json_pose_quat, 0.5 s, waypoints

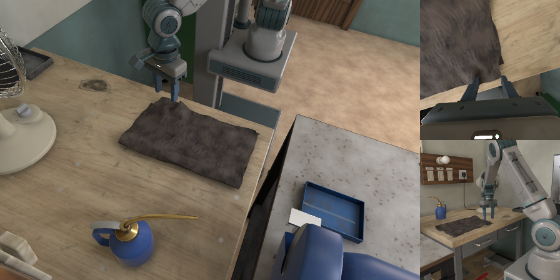R -125 -473 49, 0 -1 -100, -97 26 0, 50. Camera 162 -979 590, -16 59 -79, 93 37 8
{"arm": {"position": [-0.125, -0.473, 0.049], "rotation": [0.003, 0.609, -0.793, 0.004], "gripper": 0.050}}

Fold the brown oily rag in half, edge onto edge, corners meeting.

{"arm": {"position": [-0.127, -0.474, 0.063], "rotation": [0.002, 0.577, -0.817, 0.004]}}
